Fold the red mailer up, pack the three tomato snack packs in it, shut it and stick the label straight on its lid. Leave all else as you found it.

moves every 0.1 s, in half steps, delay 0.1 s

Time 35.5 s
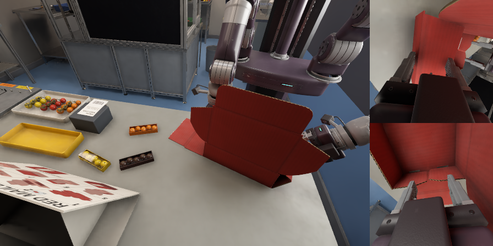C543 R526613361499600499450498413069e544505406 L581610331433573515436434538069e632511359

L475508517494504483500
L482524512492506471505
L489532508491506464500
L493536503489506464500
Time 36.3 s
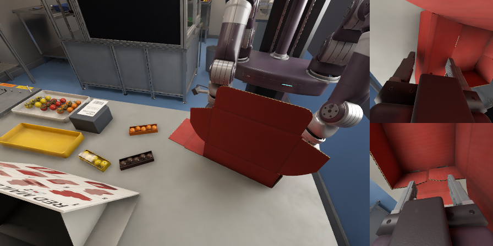C543 R526613361499600498450498413070e544505406 L577621334471595508418471549070e617509363

L511530493489502462500
L513522492489502464486
L514512490492500475500
L514502490494500487485
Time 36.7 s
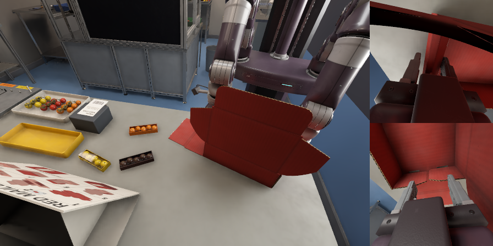C543 R526613361499600498451498413070e544505406 L579627333497600502414496551047e608513364

L511500493
L510498497498500498468
L510498497
hold
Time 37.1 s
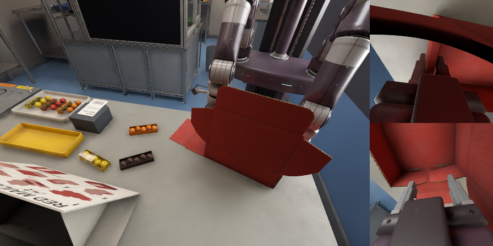C543 R526613361499600498451498413069e544505406 L581627332499600501414498551024e607514364

L504502499
hold
hold
L502508498497500495505
L502514498495500493500
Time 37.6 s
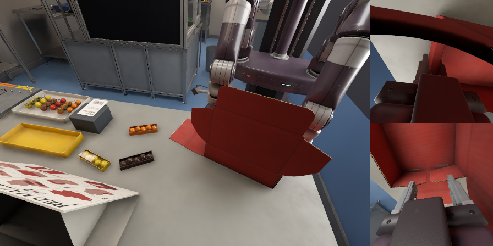C543 R526613361499600498450498413069e544505406 L581627331499600501414499551016e608514363

L502514498
L504508499
L504504501500500498479
hold
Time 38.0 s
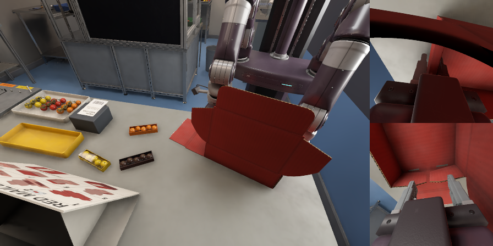C543 R526613361499600498450498413069e544505406 L581629331501600498414502551022e606515363

hold
hold
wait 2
L502506498499500496504
L502510498
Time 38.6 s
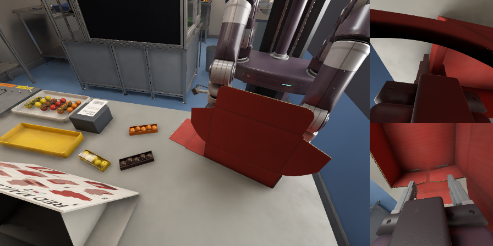C543 R526613361499600498450498413069e544505406 L582629331501600499414501551014e607515363

L502516500
L502520500
L502522500
hold
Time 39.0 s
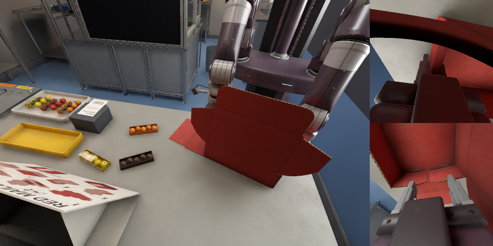C543 R526613361499600498450498413069e544505406 L582629331501600499414501551014e606516363

L502514500
L504506501
hold
hold
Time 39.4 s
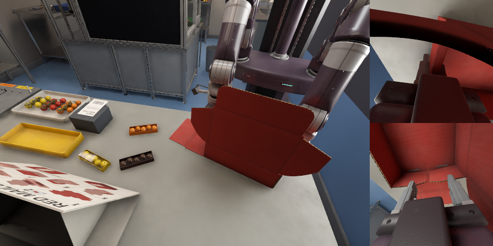C543 R526613361499600498450498413069e544505406 L582629331501600499414501551014e606516363

R501494504 L502504500501500496490
R499476508
R483472520
R466482540500502500500
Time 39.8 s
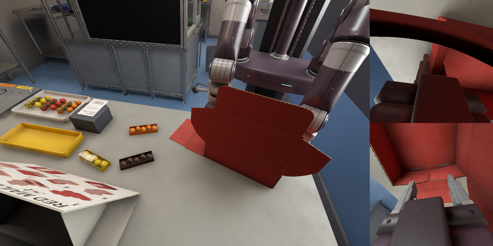C543 R526611362500600499450499413069e545504407 L581629331501600499414501551014e606516363

R459490549500518500500
R456492550502534500460 L506504503499500496500
R455496546502548500460
R454500540500556500460 L504504503
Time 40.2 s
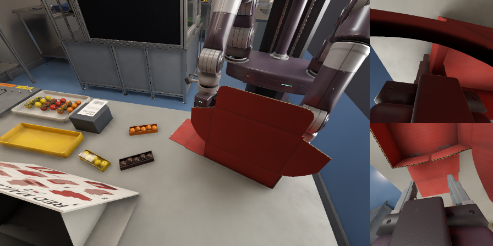C543 R518608372500600500440500420065e541500414 L581629331501600499414501551014e607516363

R449506533502558500466
R446512527502558502500
R444518522502556502500
R442520522500558500500
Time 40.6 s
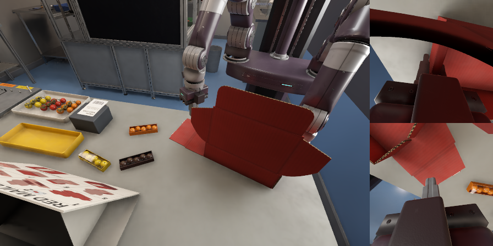C543 R506609379500600500412500453000e534500417 L581629331501600499414501551014e607516363

R444520522500558500500
R445520520502556502500
R451530517502558502500
R462542513500558502500
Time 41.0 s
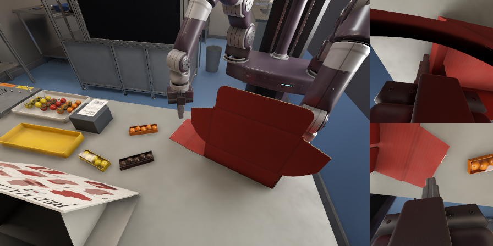C543 R494614384501600500400501495000e526505418 L581629331501600499414501551014e607516363

R479552507500556502500
R493556503500554502500
R502548500500544502500
R504534499500532502500
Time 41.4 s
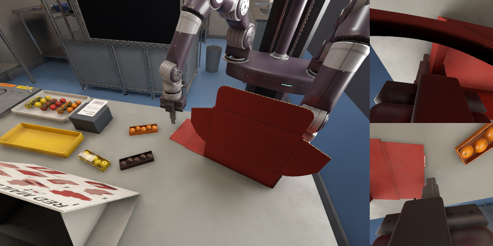C543 R488625386501600500407500538000e520513416 L581629331501600499414501551014e607516363

R504522501500518502500
R502512500
R502508500
R502506500
